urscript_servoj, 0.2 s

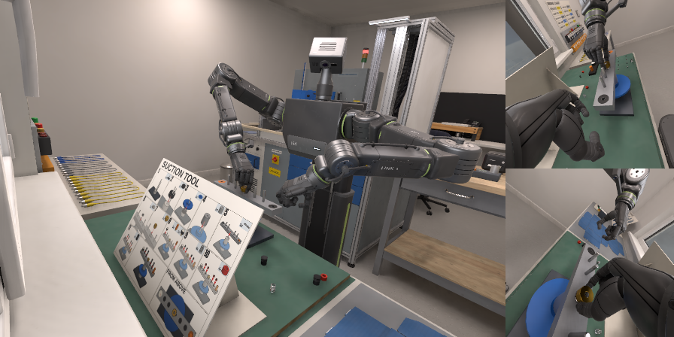R joints 120 21 -136 111 126 -14 -22, 443 7 973, 0 0 -100, 20 98 0, 13, tips 12 21 104, 14 55 105, 6 38 53, -9 35 47, -18 34 43. L joints 67 71 -72 113 107 -57 -17, 440 211 982, -21 -16 -96, -57 82 0, 17, tips 14 -19 90, 14 -60 92, 5 -37 62, -8 -34 55, -18 -33 50. Torso joints 740. Base. Camera 992 625 1273, -66 -70 -27, -74 66 8
servoj([2.1000, 0.3645, -2.3806, 1.9442, 2.1978, -0.2488, -0.3761]) # right
rq_move(214) # right
set_thumb([0.012, 0.021, 0.104]) # right
set_index([0.014, 0.055, 0.105]) # right
set_middle([0.006, 0.038, 0.053]) # right
set_ring([-0.009, 0.035, 0.047]) # right
set_little([-0.018, 0.034, 0.043]) # right
servoj([1.1690, 1.2389, -1.2608, 1.9662, 1.8607, -0.9911, -0.2976]) # left
rq_move(202) # left
set_thumb([0.014, -0.019, 0.090]) # left
set_index([0.014, -0.060, 0.092]) # left
set_middle([0.005, -0.037, 0.062]) # left
set_ring([-0.008, -0.034, 0.055]) # left
set_little([-0.018, -0.033, 0.050]) # left
set_torso([0.740])
set_base([0.000, 0.000, 0.0000])

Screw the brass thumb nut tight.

servoj([2.1360, 0.3437, -2.4219, 1.9664, 2.1891, -0.1960, -0.3123]) # right
rq_move(255) # right
set_thumb([0.015, 0.032, 0.101]) # right
set_index([0.014, 0.044, 0.102]) # right
set_middle([0.006, 0.037, 0.053]) # right
set_little([-0.018, 0.035, 0.042]) # right
servoj([1.1702, 1.2392, -1.2608, 1.9693, 1.8581, -0.9907, -0.2939]) # left
rq_move(200) # left
set_thumb([0.013, -0.019, 0.091]) # left
set_base([0.000, 0.000, 0.0002])
